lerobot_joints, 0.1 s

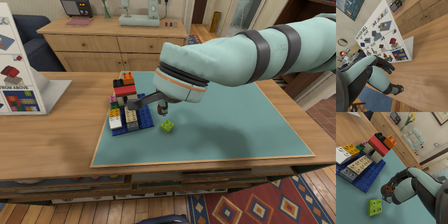R joints 125 56 -82 125 -137 101 -115, 491 -44 72, -1 -1 -100, 100 5 -1, 25, tips 12 19 104, 18 58 105, 3 56 105. L joints 153 104 -103 136 130 -125 139, 437 321 151, 0 0 -100, -77 -64 0, 44, tips 12 -11 104, 18 -67 105, 3 -67 105. Torso joints 106. Base. Head -9 32. Camera 251 -12 346, 63 -13 -77, -14 -99 5
{"right_j1.pos": 125.2, "right_j2.pos": 56.0, "right_j3.pos": -82.1, "right_j4.pos": 125.0, "right_j5.pos": -137.3, "right_j6.pos": 100.7, "right_j7.pos": -114.9, "right_grip.pos": 31, "right_thumb_x.pos": 12.4, "right_thumb_y.pos": 19.4, "right_thumb_z.pos": 104.3, "right_index_x.pos": 17.5, "right_index_y.pos": 57.7, "right_index_z.pos": 105.4, "right_middle_x.pos": 3.1, "right_middle_y.pos": 56.1, "right_middle_z.pos": 105.5, "left_j1.pos": 152.8, "left_j2.pos": 104.0, "left_j3.pos": -103.3, "left_j4.pos": 136.2, "left_j5.pos": 130.4, "left_j6.pos": -125.0, "left_j7.pos": 139.2, "left_grip.pos": 55, "left_thumb_x.pos": 12.1, "left_thumb_y.pos": -10.5, "left_thumb_z.pos": 104.5, "left_index_x.pos": 18.1, "left_index_y.pos": -67.5, "left_index_z.pos": 105.4, "left_middle_x.pos": 3.1, "left_middle_y.pos": -67.1, "left_middle_z.pos": 105.1, "t1.pos": 105.7, "forward.pos": 0.0, "left.pos": 0.0, "turn_left.pos": 0.0, "pan.pos": -8.5, "tilt.pos": 31.6}

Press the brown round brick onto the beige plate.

{"right_j1.pos": 124.7, "right_j2.pos": 51.3, "right_j3.pos": -81.4, "right_j4.pos": 120.9, "right_j5.pos": -137.1, "right_j6.pos": 96.7, "right_j7.pos": -117.9, "right_grip.pos": 13, "right_thumb_x.pos": 13.3, "right_thumb_y.pos": 32.9, "right_thumb_z.pos": 101.4, "right_index_x.pos": 17.0, "right_index_y.pos": 48.7, "right_index_z.pos": 103.2, "right_middle_x.pos": 3.4, "right_middle_y.pos": 51.5, "right_middle_z.pos": 104.1, "left_j1.pos": 152.8, "left_j2.pos": 104.0, "left_j3.pos": -103.3, "left_j4.pos": 136.2, "left_j5.pos": 130.4, "left_j6.pos": -125.0, "left_j7.pos": 139.2, "left_grip.pos": 55, "left_thumb_x.pos": 12.1, "left_thumb_y.pos": -10.6, "left_thumb_z.pos": 104.5, "left_index_x.pos": 18.1, "left_index_y.pos": -67.6, "left_index_z.pos": 105.4, "left_middle_x.pos": 3.1, "left_middle_y.pos": -67.2, "left_middle_z.pos": 105.0, "t1.pos": 105.7, "forward.pos": 0.0, "left.pos": -0.2, "turn_left.pos": 0.0, "pan.pos": -8.5, "tilt.pos": 31.6}
